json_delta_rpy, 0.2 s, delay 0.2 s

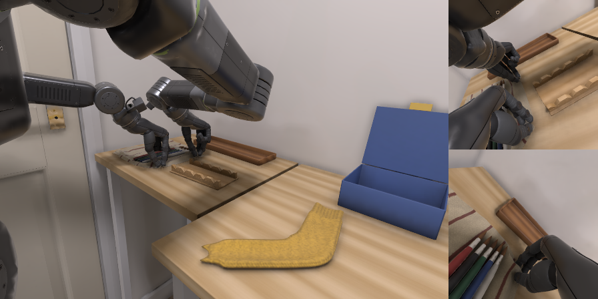R 539 -378 17, -11 -12 -99, 57 -82 4, 1, tips 15 38 125, 24 58 127, 6 49 126, -10 41 65, -22 39 59. L 460 -262 16, -11 -13 -98, -63 78 -3, 0, tips 16 -36 125, 24 -49 125, 6 -53 125, -10 -41 66, -22 -39 59. Base. Camera -242 -285 273, 93 -22 -30, -22 -97 3

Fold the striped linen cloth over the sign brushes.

{"right": {"position": {"x": -0.2, "y": 0.7, "z": 1.3}, "grip": 0.00, "thumb": {"thumb_x": 0.2, "thumb_y": 0.1, "thumb_z": -0.1}, "index": {"index_x": 0.2, "index_y": -1.7, "index_z": -0.3}}, "left": {"position": {"x": -0.3, "y": -0.4, "z": 1.1}, "thumb": {"thumb_x": 0.0, "thumb_y": -1.9, "thumb_z": -0.2}, "middle": {"middle_x": 0.0, "middle_y": 1.8, "middle_z": -0.4}}}
